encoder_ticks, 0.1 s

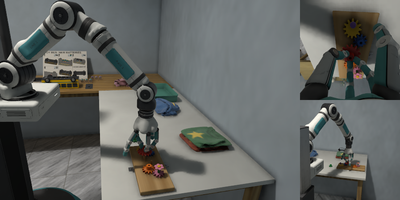R joints 17 42 94 -1 44 28, 611 -167 79, -1 -1 -100, 72 -70 0, 14, tips 0 -16 146, 89 -29 145, 9 12 146, -8 11 146, -89 -29 145. Torso joints 652. Camera 536 -949 589, 11 93 -35, 99 -10 4
2238,2527,3115,2042,2550,2365,14,0,-16,146,89,-29,145,9,12,146,-8,11,146,-89,-29,145,652

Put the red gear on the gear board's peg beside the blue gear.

2238,2529,3117,2041,2545,2366,0,0,-5,139,89,-29,145,4,3,140,-2,3,141,-89,-29,145,652
